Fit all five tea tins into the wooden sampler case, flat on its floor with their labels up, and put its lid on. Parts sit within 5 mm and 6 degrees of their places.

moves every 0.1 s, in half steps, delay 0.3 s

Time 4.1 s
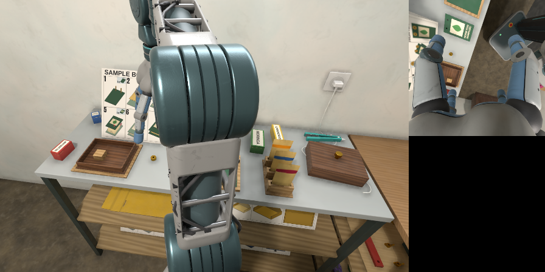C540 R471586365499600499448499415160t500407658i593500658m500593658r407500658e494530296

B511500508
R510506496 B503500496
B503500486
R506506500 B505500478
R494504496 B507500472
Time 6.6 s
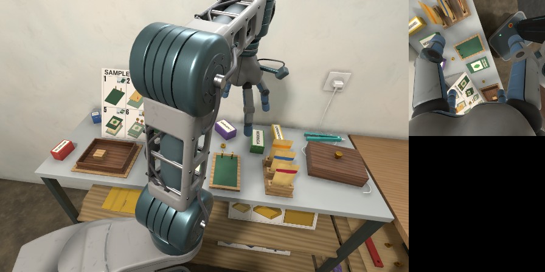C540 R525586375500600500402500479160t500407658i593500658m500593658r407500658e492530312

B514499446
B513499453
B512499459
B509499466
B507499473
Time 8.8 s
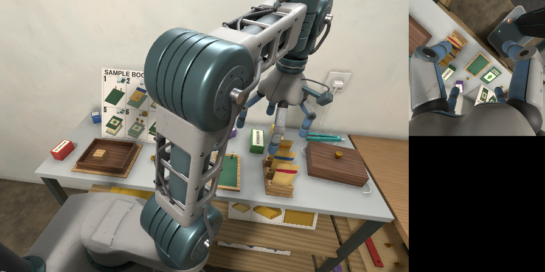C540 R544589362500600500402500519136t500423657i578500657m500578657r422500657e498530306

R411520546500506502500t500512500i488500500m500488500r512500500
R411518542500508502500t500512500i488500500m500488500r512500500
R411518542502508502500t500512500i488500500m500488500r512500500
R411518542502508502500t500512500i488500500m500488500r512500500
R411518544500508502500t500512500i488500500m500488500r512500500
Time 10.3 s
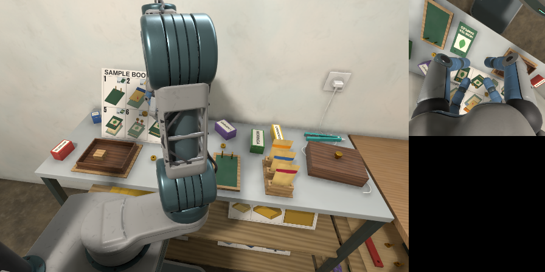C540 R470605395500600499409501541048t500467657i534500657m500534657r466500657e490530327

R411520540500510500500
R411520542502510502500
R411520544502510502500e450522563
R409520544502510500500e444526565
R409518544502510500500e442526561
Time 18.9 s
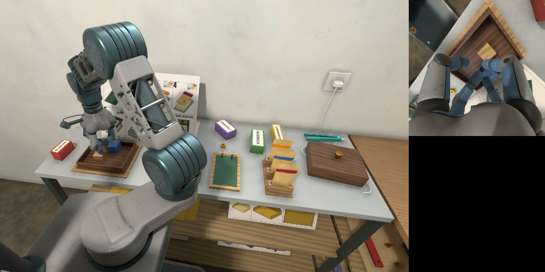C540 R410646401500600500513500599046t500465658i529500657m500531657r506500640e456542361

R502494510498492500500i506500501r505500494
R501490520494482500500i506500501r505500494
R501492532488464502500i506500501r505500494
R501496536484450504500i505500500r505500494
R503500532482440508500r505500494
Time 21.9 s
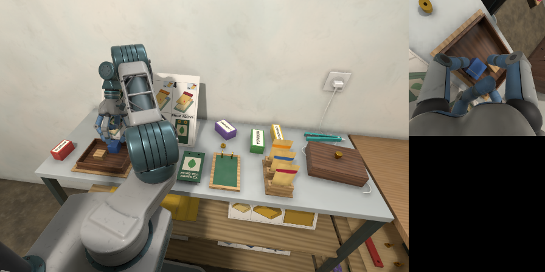C540 R411652416498587450400500505051t500465658i543500657m500535657r524500602e448566402

hold
hold
Rt500502500m500498500
Rt500510500m500495501
Rt500510500
Rt500509500m500495501
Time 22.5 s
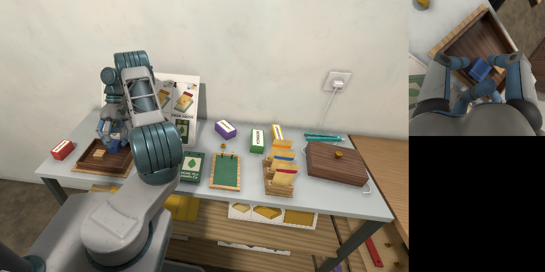C540 R411657416498587450400500505051t500465658i543500657m500535657r524500598e449570402

Rm500495501
Rt500503500m500494500
Rt500504499m500494500
Rt500506498m500494500
Rt500507497m500493499
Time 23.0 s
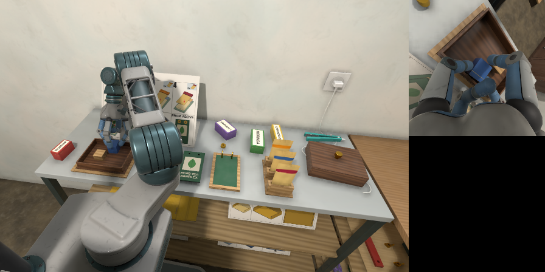C540 R411656416498587450400500505034t500476658i543500657m500529659r524500598e449570402

Rt500508496
Rt500508496
hold
hold
Re496490498
Re490478498
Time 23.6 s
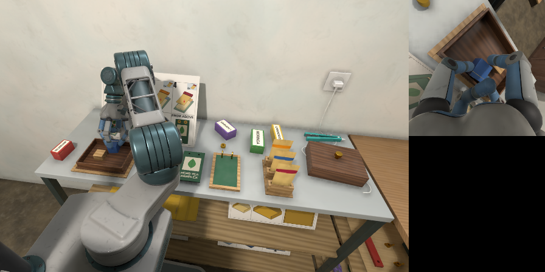C540 R411656416497587450400500505032t500479657i543500657m500530661r524500598e449570402

R498500500e486472498
Re484468496
Re480466495
R500500500e478468497
Re476468497
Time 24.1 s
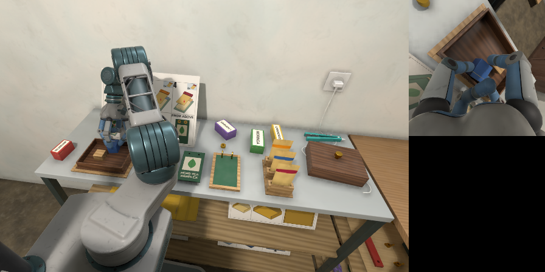C540 R411656416497586450400500505032t500479657i543500657m500531661r524500598e448566402

Re476474497
R500498500
R500492500
R498474500
R490456498502500496500
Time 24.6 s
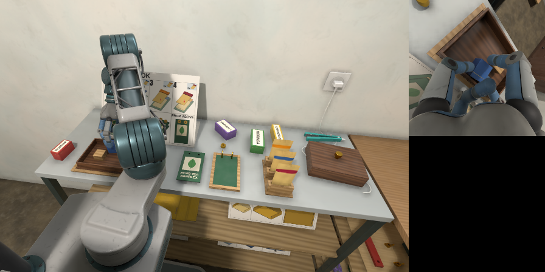C540 R411656416497586450400500505032t500479657i543500657m500531661r524500598e442558401

R470444491510506490500
R450444489518512484500
R430464494529518477500
R420488506537522471500
R421500520543526469500
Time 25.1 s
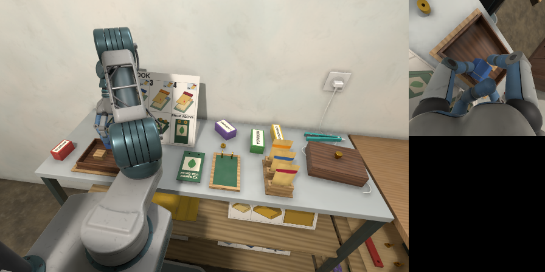C540 R408648416499588453400503507032t500480656i543500657m500531661r524500598e440553397

R431498532547526469500
R437498538549526473500
R439500538549528475500
R441500539551528477500
R443504541553526479500
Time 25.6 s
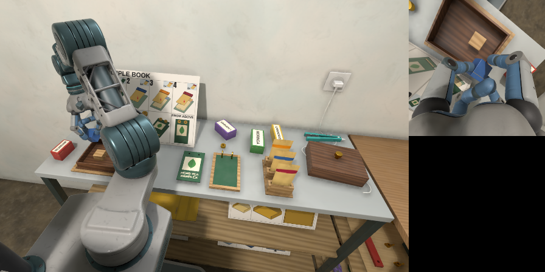C540 R390644419515597483407520532032t500480656i543500657m500531661r524500598e424547384

R445512543554524481500
R449522543552524483500
R457534537546520485500
R467542529538514489500
R482542518524508495500
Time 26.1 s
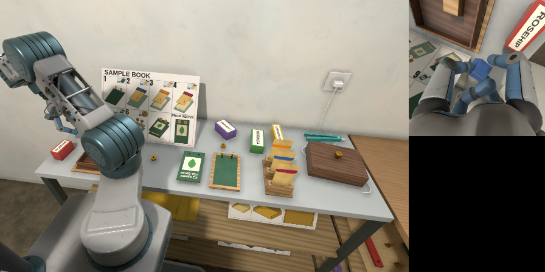C540 R375644431533592520423514562032t500480656i543500657m500531661r524500598e399555376

R494536510512502498500
R500524506
R500516502
R500512500
R502508500
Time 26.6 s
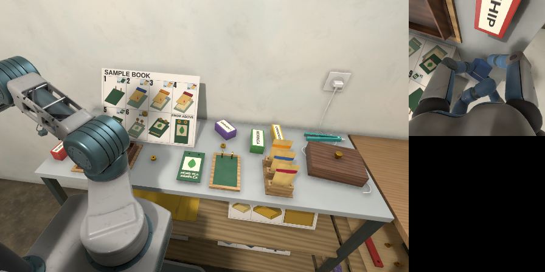C540 R367653437542581540431500573032t500480656i543500657m500531661r524500598e383568374

R502504500500500500500
hold
hold
Rt500491499m500503500
Rt500493498m500505500
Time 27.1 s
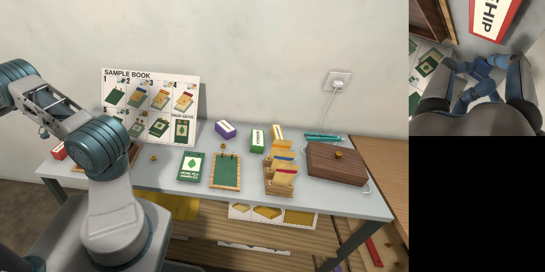C540 R367656438542581541431499572032t500480656i543500657m500531661r524500598e382569374

Rt500493497m500507500
R500500500t500489500m500503499
Rt500490503m500502499
Rt500494503m500502498
hold
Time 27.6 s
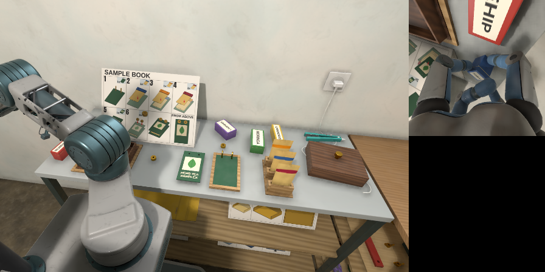C540 R368656438542581541431500572043t500473654i543500657m500535661r524500598e382569374

Rt500500501m500501498
Rm500499498
hold
hold
R498484498496500506500
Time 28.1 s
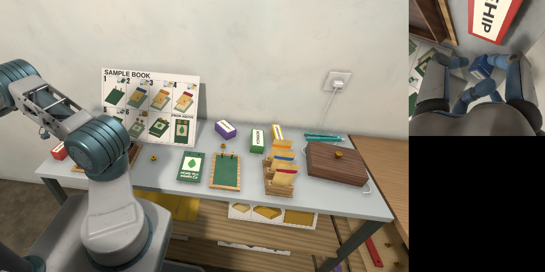C540 R367656438542581541431500572055t500463658i543500657m500537658r524500598e382570374

R494470498490500512500
R498466500481502522500
R502472502473504529500
R508476506469504535500
R508478506467504537500
R506480506469506535500
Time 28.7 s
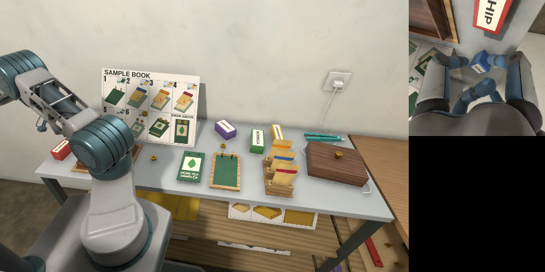C540 R366651437533589532432499573054t500463658i543500657m500536658r524500598e388564376

R504484508471504531500
R504488506477504525500
R506492504483502520500
R504496502490500512500
hold
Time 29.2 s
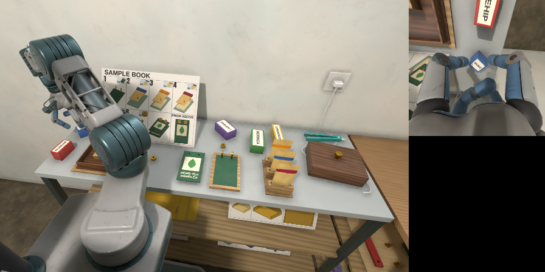C540 R367647438507600506435500576054t500463658i543500657m500537658r524500598e409557385

R500500500
hold
hold
hold
Rt500502500i492500500m500499500r464500549
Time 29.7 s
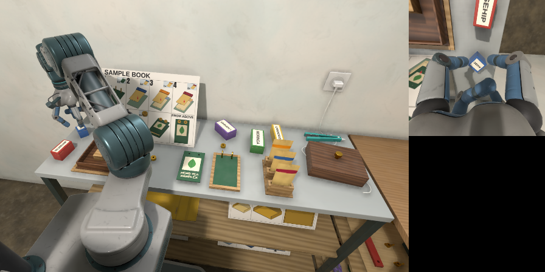C540 R367646438500600500435500576054t500463658i543500657m500537658r524500598e414557389

Rr445500558
Rr448500546
Rm500499500r466500519
Rr484500506
R500500500
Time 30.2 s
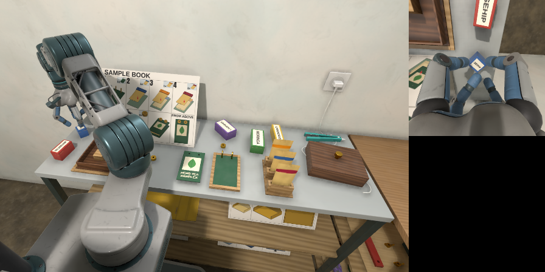C540 R367646438500600500435500576052t500465658i537500657m500536658r490500647e415557389

hold
R500508500
R500520500
R500532498
R500538498
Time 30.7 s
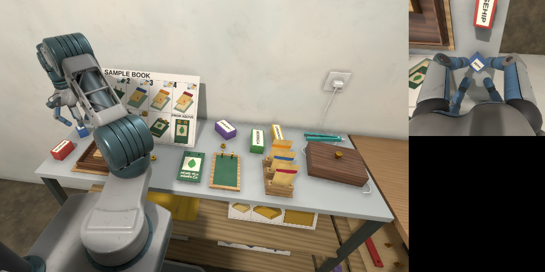C540 R367646438500600500435500576051t500465658i535500657m500535657r466500657e414557389

R498536498
R498528500
R500518500
hold
hold
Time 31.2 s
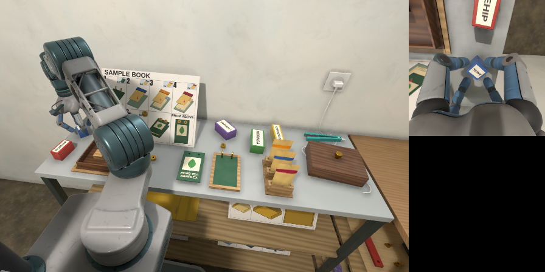C540 R367654438500600500435500576051t500465658i535500657m500535657r466500657e413560391

hold
Rt500512500i488500500m500488500r511500500
hold
Rt500511500i488500500m500488500r511500500
Rt500503498i496500498m500495498r504500498
Rt500507496i489500495m500488494r511500495
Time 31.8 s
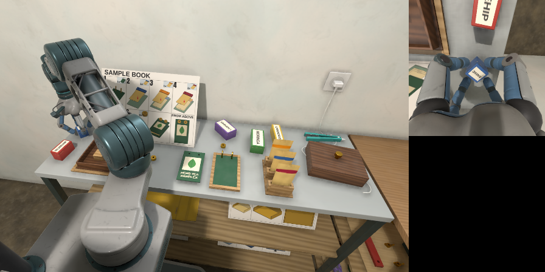C540 R367656438500600500435500576045t500468658i533500658m500533658r468500657e413561391

Rt500512494i482500491m500481490r517500491
Rt500512494i482500491m500481490r518500491
R500496500i482500491
R500486500m500481491
R502468498
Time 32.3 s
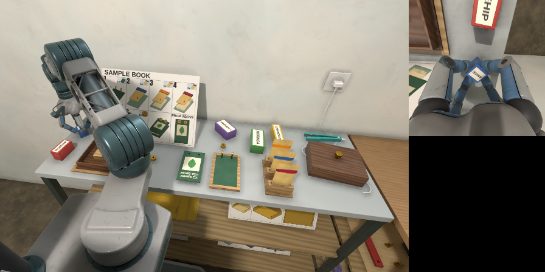C540 R367656438500600500435500576032t500475657i526500657m500526657r475500657e413561391

R516454486500494500500
R541446467500482500500
R563450448500470500500
R580468428498460500500
R586486418498454498500
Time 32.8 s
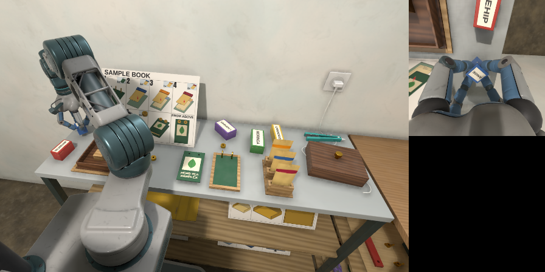C540 R368650437500600500434500575031t500475657i526500657m500526657r475500657e415557389

R588498416498452498500
R586502418498454498500
R586502420498456500500
R580504430498460500500
R565506442498468498500
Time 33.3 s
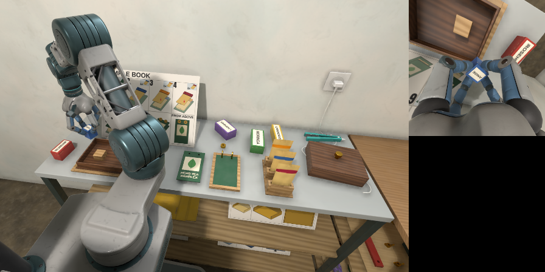C540 R389643419500600501411500547031t500475657i526500657m500526657r475500657e434542376

R545510459498476498500
R529512475498486498500
R516510486498494500500
hold
hold
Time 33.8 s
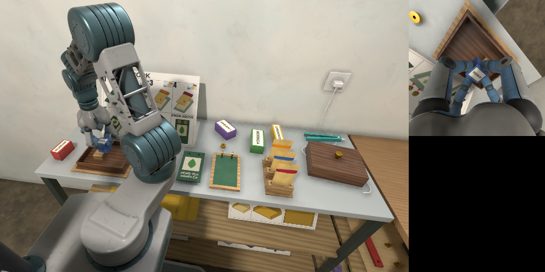C540 R407645402500600501401500515031t500476656i526500657m500526657r475500657e450535364

R500500500500500498500
hold
hold
R500504500500500502500
R502508502
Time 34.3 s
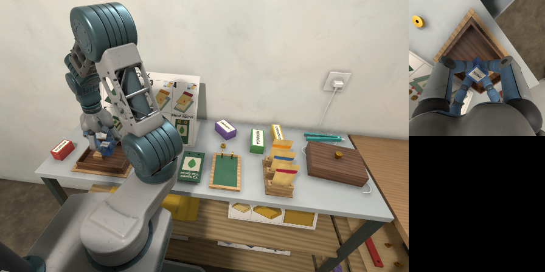C540 R410646401500600500401500512031t500476656i526500657m500526657r475500657e451535364

R504510502500500502500
R502512500e502508504
R500516500e498508506
R500520500e494510508
R498524500
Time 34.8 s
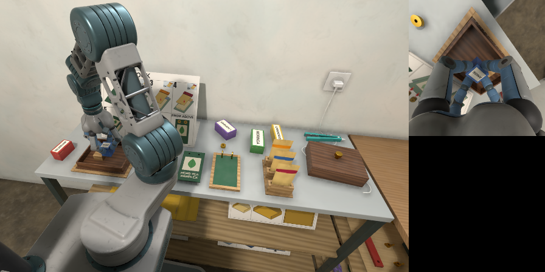C540 R410647401499600500401499512031t500476656i526500657m500526657r475500657e451535364

R498524498
R498518500
R500512500
R500506500
hold
